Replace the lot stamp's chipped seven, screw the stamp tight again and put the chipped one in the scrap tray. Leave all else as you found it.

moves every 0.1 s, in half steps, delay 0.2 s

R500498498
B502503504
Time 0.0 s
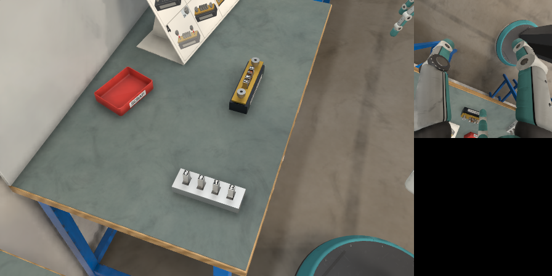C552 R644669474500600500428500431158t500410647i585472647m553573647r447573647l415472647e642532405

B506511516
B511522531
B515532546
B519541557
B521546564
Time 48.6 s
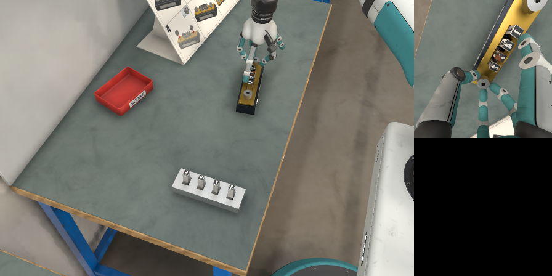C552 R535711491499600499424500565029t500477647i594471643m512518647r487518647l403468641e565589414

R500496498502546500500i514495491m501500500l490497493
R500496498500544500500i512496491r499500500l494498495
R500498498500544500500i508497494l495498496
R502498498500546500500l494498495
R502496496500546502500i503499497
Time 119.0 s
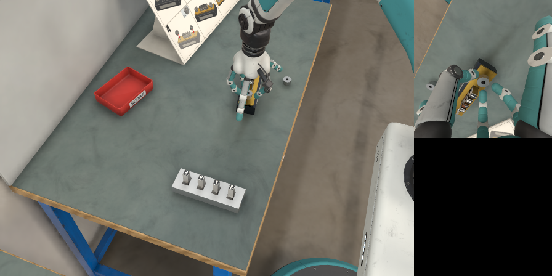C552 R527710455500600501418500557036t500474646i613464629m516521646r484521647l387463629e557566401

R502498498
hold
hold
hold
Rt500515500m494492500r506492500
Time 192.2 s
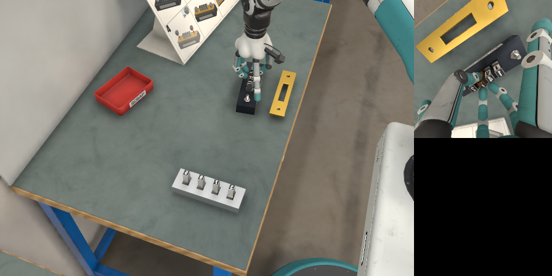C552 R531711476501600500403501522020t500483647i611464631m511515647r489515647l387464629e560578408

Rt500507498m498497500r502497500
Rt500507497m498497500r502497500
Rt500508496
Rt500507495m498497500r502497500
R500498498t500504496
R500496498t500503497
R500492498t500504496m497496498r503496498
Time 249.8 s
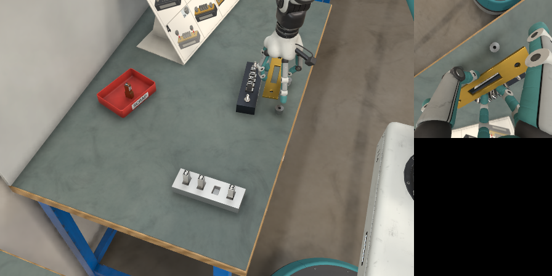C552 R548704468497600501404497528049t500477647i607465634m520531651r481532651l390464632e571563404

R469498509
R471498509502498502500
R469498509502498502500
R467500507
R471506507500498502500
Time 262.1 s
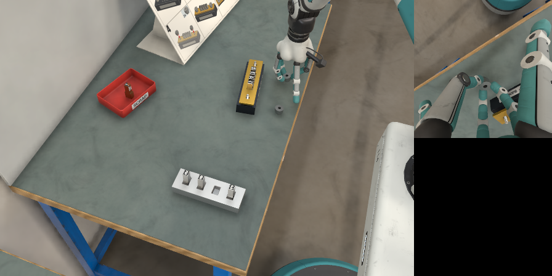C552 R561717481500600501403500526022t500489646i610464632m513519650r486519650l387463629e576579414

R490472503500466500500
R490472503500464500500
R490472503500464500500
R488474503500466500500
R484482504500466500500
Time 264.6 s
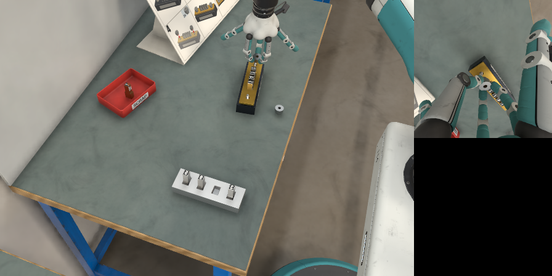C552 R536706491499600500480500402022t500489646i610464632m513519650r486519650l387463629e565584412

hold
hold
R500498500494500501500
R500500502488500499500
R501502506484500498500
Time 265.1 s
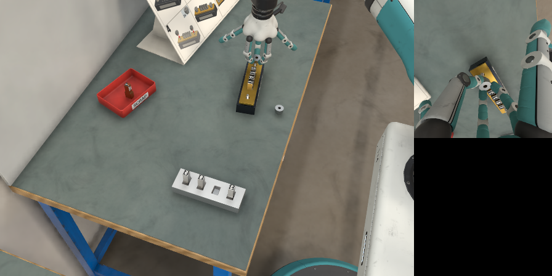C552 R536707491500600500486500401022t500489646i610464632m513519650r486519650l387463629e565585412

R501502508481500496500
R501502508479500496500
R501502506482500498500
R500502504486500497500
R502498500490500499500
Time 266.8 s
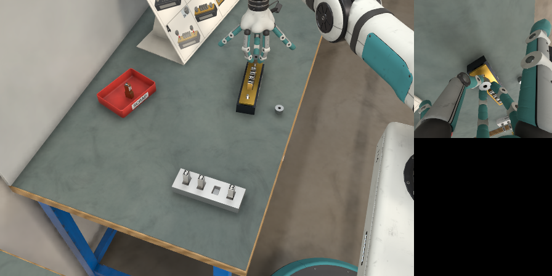C552 R536709493503597477486478404022t500489646i610464631m513519650r486519650l387463629e565615416

R502500496
hold
R502500496
R502500496
R502500498
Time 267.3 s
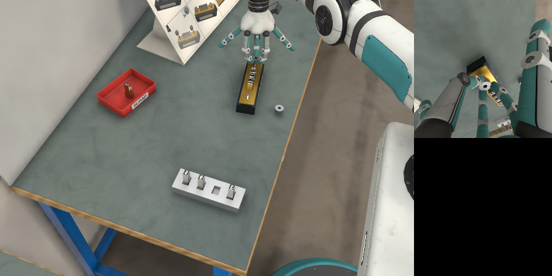C552 R536709493503597477486477404022t500489646i610464631m513519650r486519650l387463629e565617416

R502500496
R500500496
R500500496
hold
R502496496t500499501i501500499
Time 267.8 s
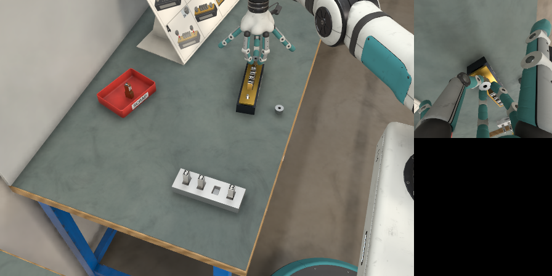C552 R535710493503597477486477404022t500489646i610464631m513519650r486518650l387463629e565618416

Rt500498502
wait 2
Rt500502499r503497499
Rt500503498
Ri502499498m498497498r502498499
Rt500501500i501500499m499499500r500499500
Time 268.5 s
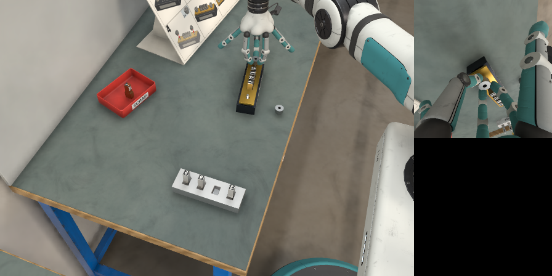C552 R535710493503597477486477404023t500486647i609465633m514518650r486517650l387463629e565618416

Rt500499501i501500500m500501500r499500500
Rt500498501r499501500
R502498496t500498500m501500499
Ri500499500m501501499r499501499
Rt500496499i498500502m502503499r498503499
Rt500492500i501499499m502503499r498504499
Rt500491499i503499498m502503498r498504498
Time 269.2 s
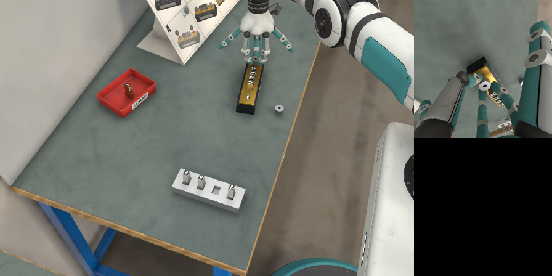C552 R536710493503597477486477404027t500484648i609465633m515519650r485519650l387463629e565618416

Ri504499496m500500498r500501498
Rt500497499m499499498r501499498
Rr502498499
hold
R500498496506500499500t500501500m499499500
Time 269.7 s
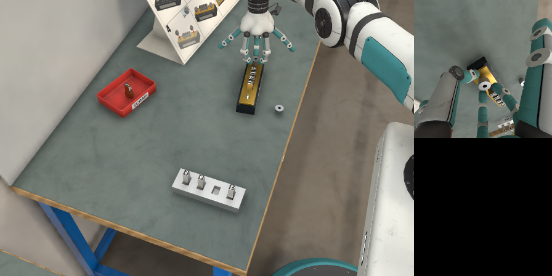C552 R535710493503597477486477404036t500475647i611464630m515521647r484521647l387463629e565618416

R501496494512500501500
R501494490516500502500
R503496488519500504500
R503496490521500504500
R503496490520500502500
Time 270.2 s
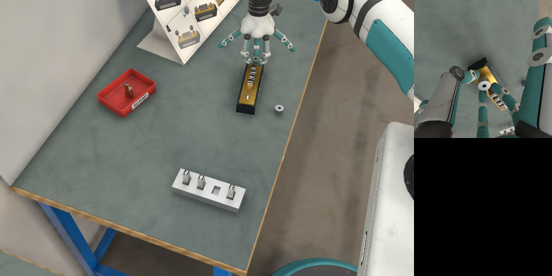C552 R535711492502599486486486402033t500476647i612464630m515520647r485520647l387463629e564604416

R501498490516500502500
R501498494510500501500
hold
hold
hold
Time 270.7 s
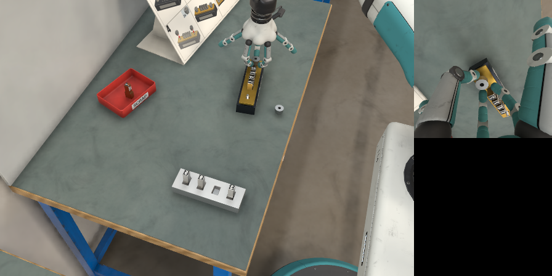C552 R536711491500600500486500401033t500476647i612464630m514520647r485520647l387463629e564588413

hold
R500496498
hold
hold
R500498498
hold
hold
Rt500504500m498498500r502498500
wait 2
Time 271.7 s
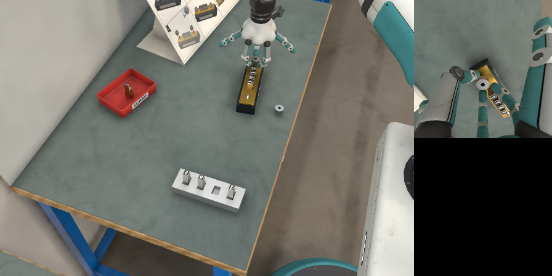C552 R535711491500600500486500401033t500476647i612464630m514520647r485520647l387463629e564589413

Rt500504500m499498500r501498500
Rt500504500m499498500r501498500
Rt500504500m499498500r501498500
Rt500504500m498498500r502498500
Rt500505499m498498500r502498500
Rt500505499m498498500
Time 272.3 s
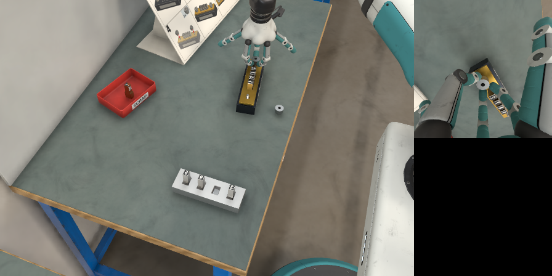C552 R535710491500600500486500401024t500482648i612464630m512517647r488517647l387463629e564589413

Rt500505499m499498500r501498500
Rm499497500
Rt500505499
R502500496500506500500t500506498
R502500496500544500500t500508498m499497500r501498500
R500500496500584500500t500510496
R502500496500602500500
R501502494500606500500
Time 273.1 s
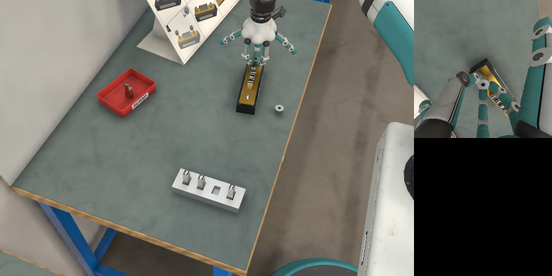C552 R535710491500600500472500404021t500483649i612464630m512515649r488516648l387463629e564588413

R499500494500606500500
R499500494500606500500
R499500494500606502500
R500500496500606502500
R500500496500606500500
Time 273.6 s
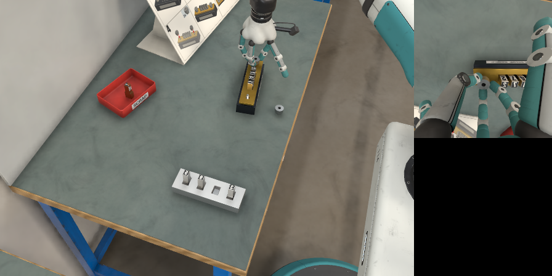C552 R536710491500600500405500470021t500484649i612464630m513515649r488516649l387463629e564588413

R498500496500606500500
R498500496500606500500
R500500498500606500500
R500500498500606500500t500505497
R500500498500606502500
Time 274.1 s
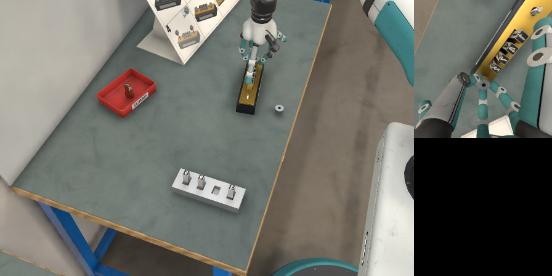C552 R536710491500600500423500564021t500484649i612464630m513516650r488516649l387463629e564588413

R500500500502606502500t500505496
R500498500500606500500t500508495
R500498500500606500500t500511494
R500498500500606500500t500510495
R502498500502606500500
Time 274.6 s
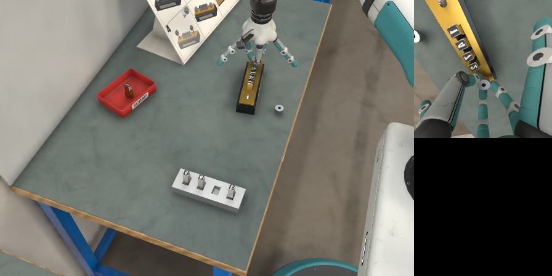C552 R535710491500600500512500599021t500484648i612464630m513515650r488516649l387463629e564588413

R502498500502606500500
R502498500500604500500
R504498500500604500500
R504498500500606500500
R504498500502606500500
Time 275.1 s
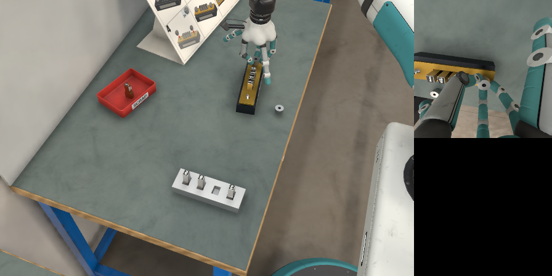C552 R535711491500600500590500543021t500485648i612464630m513516650r488516649l387463629e564588413

R506500499502606500500
R506500497500598500500
R506498497500560500500
R506498495500522500500
hold
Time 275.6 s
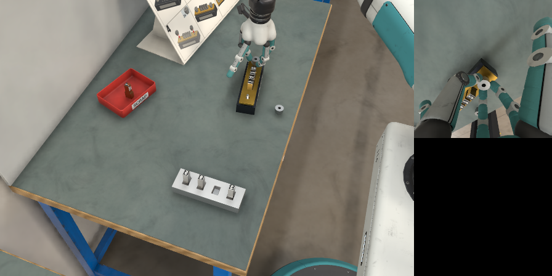C552 R535711491500600500586500449021t500485648i612464630m513515650r488516649l387463629e564589413

hold
Rt500507497m498498499
Rt500502499m499499500r500499500
Rt500499500m500501500r500501500
hold
R504500498t500500499m501501500r499502500
Rt500500499m501502500
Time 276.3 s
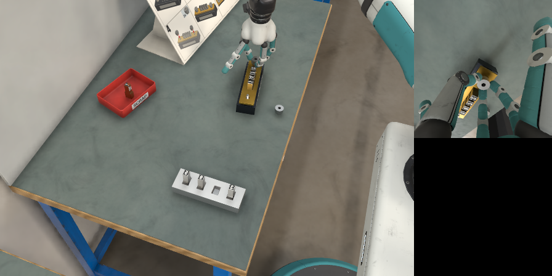C552 R535711491500600500581500441022t500483648i612464630m513515650r488516649l387463629e564588413

Rt500498499m502503500r497503500
Rt500495499m503505499r497504499
Rt500493499m502504498
Rt500495499m500502498r500501499
Rt500499499m499500498
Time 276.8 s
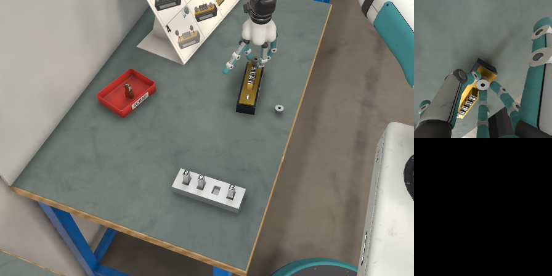C552 R535711491500600500581500441029t500479648i612464630m515518649r486519648l387463629e564589413

Rt500501500r501499499
R500496498500492500500m499499499
R500496498500456500500t500501500
R502494498500416500500
R502494496500398500500
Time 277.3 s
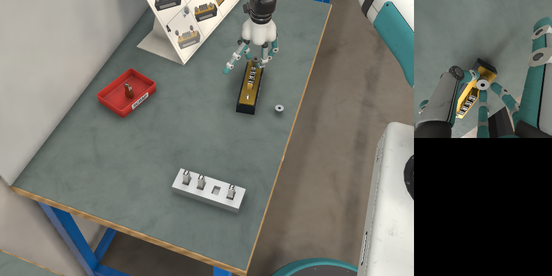C552 R535711491500600500582500443032t500476647i612464630m514519647r486520647l387463629e564589413

R502492498500396500500
R500494498500396500500
R502494498500396500500
R502496498500396502500
R500498498500396502500
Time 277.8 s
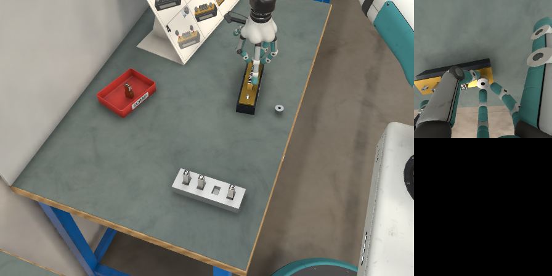C552 R535710491501600500595500530032t500476647i612464630m514519647r486519647l387463629e564588413

R500498498500396500500
R502498498500396500500
R502496498500396500500
R502498498500394500500
R502496498500394500500
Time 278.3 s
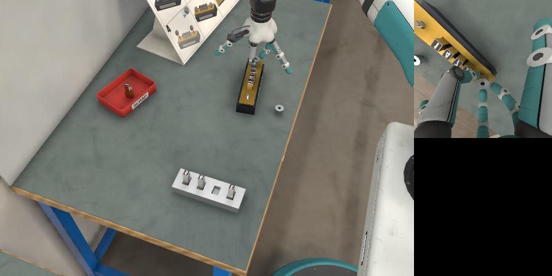C552 R535710491500600500527500596032t500476647i612464630m514519647r486519647l387463629e564588413

R502496498500396500500
R502496498500396500500
R502498498500396500500
R502496498500396500500
R502496498500396500500
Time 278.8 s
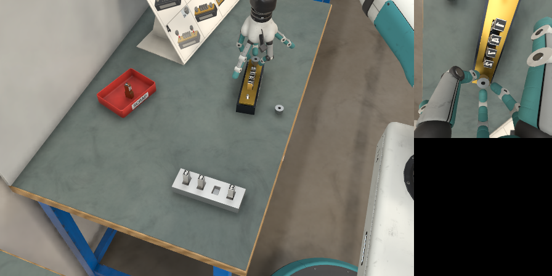C552 R535710491500600500433500574032t500476647i612464630m514519647r486519647l387463629e564588413

R500496496500396500500
R500498496500396500500
R502498498500396502500
R502498498500396502500
R502500498502396500500
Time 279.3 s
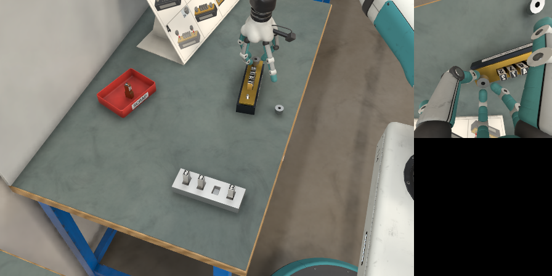C552 R535710491500600500401500484032t500476647i612464630m514519647r486519647l387463629e564588413

R500502498502394500500
R500500496500394500500
R500500496500404500500
R502500498500440500500
hold
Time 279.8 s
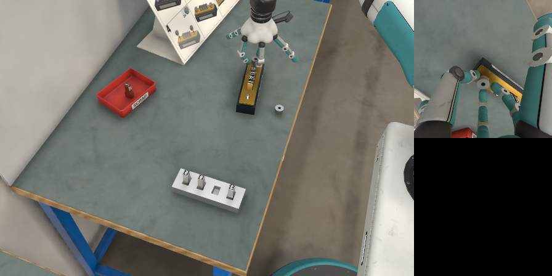C552 R535710491500600500461500408032t500476647i612464630m514519647r486519647l387463629e564588413

hold
hold
Rt500504500m498498500r502498500
hold
hold
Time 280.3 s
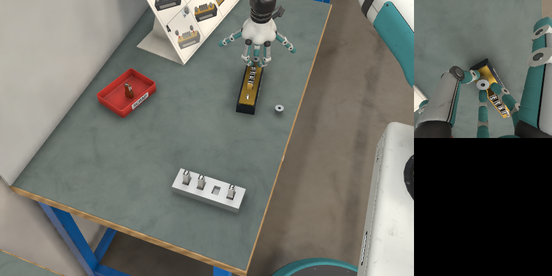C552 R536711491500600500486500401032t500476647i612464630m514519647r486519647l387463629e564589413

Rt500504500m498498500r501498500
Rt500504500m499498500r501498500
Rt500504500m499498500r501498500
Rt500504500m499498500r501498500
Rt500505499
Rt500505499m499497500r501497500
Rt500505499
Rm499497500r501497500
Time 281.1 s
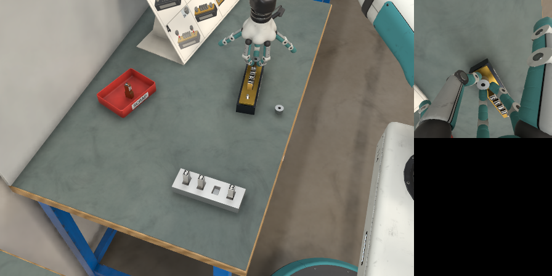C552 R536710491500600500486500401023t500482648i612464630m512516648r488516648l387463629e564589413

Rt500505499
R500500496500506500500t500506498m499497500r501497500
R500500496500544500500
R502500496500584500500
R502500496500602500500
R502500496500606500500
R502500496500606500500
